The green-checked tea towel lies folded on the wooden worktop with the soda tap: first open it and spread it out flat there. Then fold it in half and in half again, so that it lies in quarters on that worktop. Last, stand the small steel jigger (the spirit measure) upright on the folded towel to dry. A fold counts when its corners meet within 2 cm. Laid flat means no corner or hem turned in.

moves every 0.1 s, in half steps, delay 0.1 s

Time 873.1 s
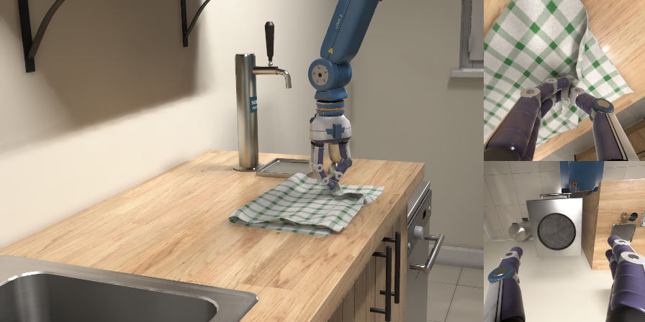C513 R593499740500600499458499409126t500425646i512574647m488574647e672431703 L543595605500600500596500529000t500507646i512499647m488496648e581466579

L542480499497500505500
L548486501496500507500
L550494500497498508500
L548500501496498509500
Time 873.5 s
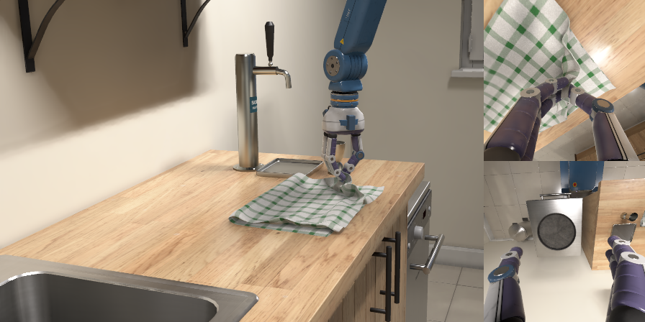C513 R593499740500600499458499409126t500425646i512574647m488574647e672431703 L550591607496600499596505529000t500507646i512499647m488496648e584461579

L544506499495500511500
L540512498495500511500
L538516497496500509500
L534518496496498509500
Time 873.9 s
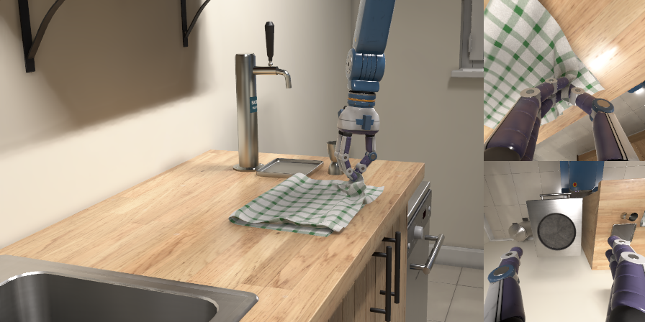C513 R593499740500600499458499409126t500425646i512574647m488574647e672431703 L557592609488599496595513529000t500507646i512499647m488496648e586458586

L531518497498498511500
L528516497498500511500
L526512498498500506500
L518510498
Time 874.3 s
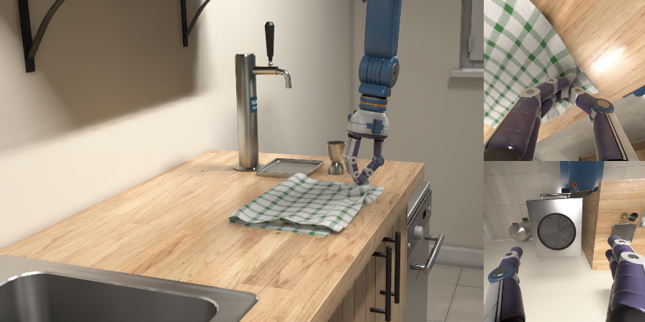C513 R593499740500600499458499409126t500425646i512574647m488574647e672431703 L560595610481598494594520528000t500507646i512499647m488496648e586458593

L514508497499500502500
hold
hold
L508504491t500476486i500518490m500521489
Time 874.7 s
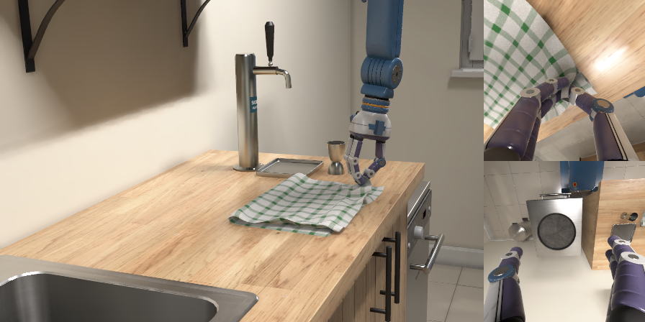C513 R593499740500600499458499409126t500425646i512574647m488574647e672431703 L561595610481598494594520528000t500507646i512499647m488496648e586458596

L506506487t500488492i500505495m500509494
Lt500513499i500483500m500485499
L510506492t500526500i500468500m500473499
L512504496t500533500i500469501m500466499
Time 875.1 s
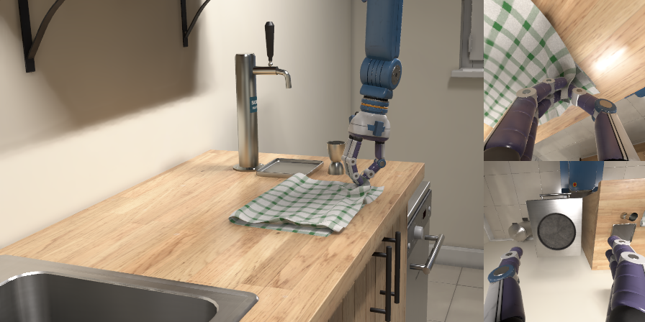C513 R593499740500600499458499409126t500425646i512574647m488574647e672431703 L560595609481598494594520528002t500511645i512492646m488491646e586459594

L515502496t500524500i500477500m500475500
L517500497t500511500i500487500
L517500497t500503500m500496500
L516500494i500497500
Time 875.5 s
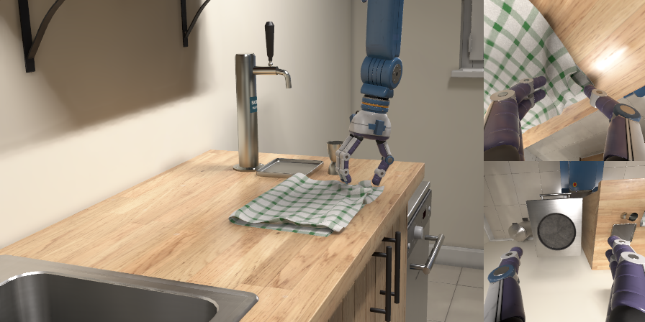C513 R593499740500600499458499409126t500425646i512574647m488574647e672431703 L560595610481598494594520529059t500539646i512464647m488462647e586458594

L516498494
L517496497
L517496497
L515494496
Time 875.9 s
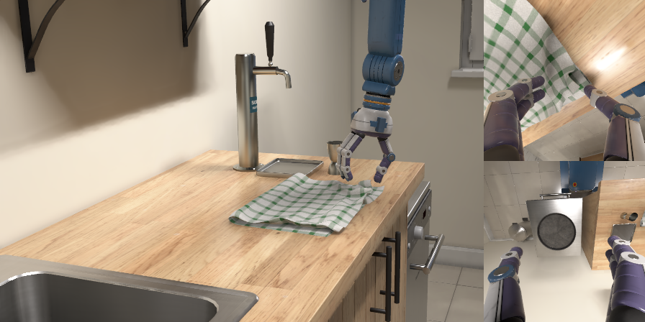C513 R593499740500600499458499409126t500425646i512574647m488574647e672431703 L561593610481598494594520528060t500539646i512462647m488462647e587457595

L516492494
L513490495
L512488493
L510484492
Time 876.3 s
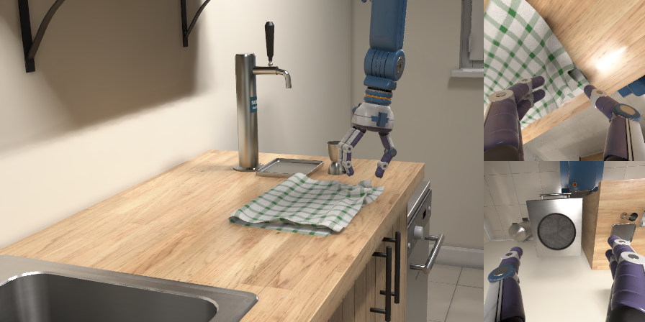C513 R593499740500600499458499409126t500425646i512574647m488574647e672431703 L562590610481598494594520528060t500539646i512462647m488462647e589455594

L510484492
L510492492
hold
hold
